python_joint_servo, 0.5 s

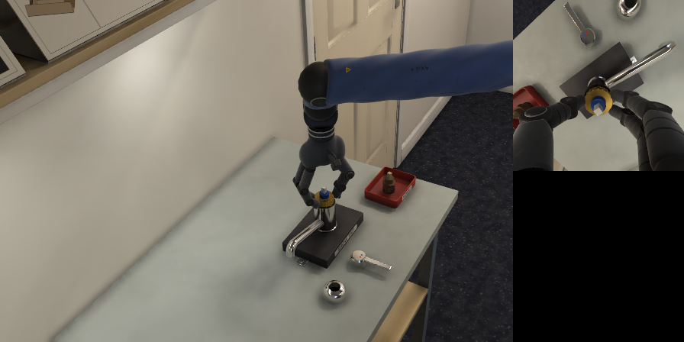R joints 132 30 -128 90 -76 35 70, 831 -252 993, 0 0 -100, 30 95 0, 39, tips 0 -33 176, 15 28 178, -15 28 178. Torso joints 480. Camera -25 416 1896, 70 -39 -60, -56 -82 -10
arm.servo_j([2.297, 0.518, -2.231, 1.569, -1.327, 0.611, 1.225])
arm.gripper.move(0.039)
arm.move_thumb(0.000, -0.033, 0.176)
arm.move_index(0.015, 0.028, 0.178)
arm.move_middle(-0.015, 0.028, 0.178)
torso.move(0.480)

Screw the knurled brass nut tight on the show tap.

arm.servo_j([2.300, 0.514, -2.241, 1.567, -1.316, 0.619, 1.672])
arm.gripper.move(0.024)
arm.move_thumb(0.000, -0.010, 0.168)
arm.move_index(0.015, 0.010, 0.172)
arm.move_middle(-0.015, 0.011, 0.173)
